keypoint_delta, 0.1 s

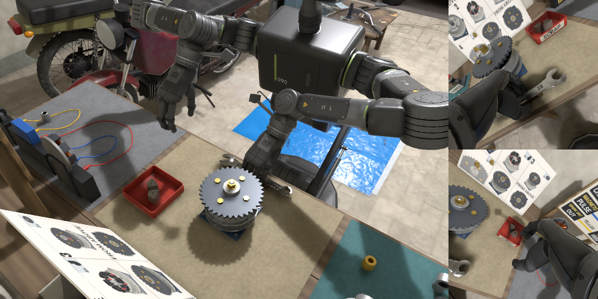R -112 531 645, 0 100 0, -59 0 -80, 59, tips 15 10 124, 24 83 125, 6 84 125, -10 40 66, -21 39 59. L 80 694 608, -8 100 6, 63 0 77, 35, tips 15 -22 124, 21 -71 125, 4 -72 125, -12 -71 122, -28 -74 109. Base. Camera 713, 0 70 71, 100 0 0

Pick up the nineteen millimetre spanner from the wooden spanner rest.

R500500500t500499500i500500500r500500500l500500500 L500501497495500494507500508t500495500i500505500m500505500r500505500l500505500 B500500500
